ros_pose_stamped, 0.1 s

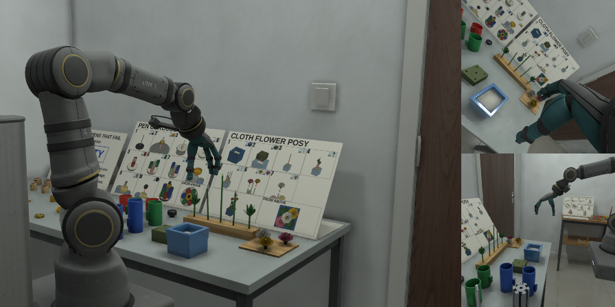R 445 68 230, -1 -1 -100, 100 3 -1, 76, tips 13 -5 104, 18 84 105, 3 84 105. Base. Camera -529 -756 491, 79 59 -16, 61 -80 2
pose: {position: {x: 0.4453, y: 0.0679, z: 0.2298}, orientation: {x: -0.698, y: -0.716, z: 0.006, w: 0.000}}
gripper: {position: 0.0759}
thumb: {thumb_x: 0.0125, thumb_y: -0.0048, thumb_z: 0.1043}
index: {index_x: 0.0178, index_y: 0.0837, index_z: 0.1053}
middle: {middle_x: 0.0034, middle_y: 0.0835, middle_z: 0.1052}
base: {forward: 0.0000, left: 0.0000, turn_left: 0.000}

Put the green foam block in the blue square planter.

pose: {position: {x: 0.4721, y: 0.1417, z: 0.2217}, orientation: {x: -0.691, y: -0.722, z: 0.002, w: 0.002}}
thumb: {thumb_x: 0.0127, thumb_y: -0.0049, thumb_z: 0.1042}
index: {index_x: 0.0178, index_y: 0.0836, index_z: 0.1046}
middle: {middle_x: 0.0034, middle_y: 0.0831, middle_z: 0.1052}
